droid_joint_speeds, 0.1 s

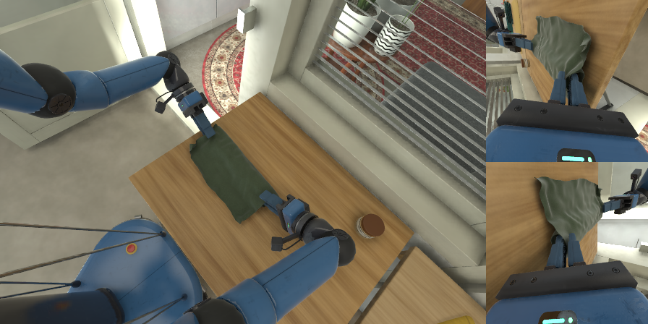R joints 12 22 49 55 -90 -23, 524 -127 30, 0 84 -54, 0 54 84, 11. L joints 14 22 49 55 -91 -24, 524 138 32, 0 -84 -54, 1 54 -84, 12. Torso joints 733. Base. Camera 293 -200 679, 35 27 -90, 76 -65 9

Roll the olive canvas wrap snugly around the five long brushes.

[0.00, 0.02, -0.04, 0.00, 0.01, -0.02, 0.92, 0.00, 0.02, -0.04, 0.00, 0.01, -0.02, 0.91, 0.000, 0.000, 0.000, 0.00]
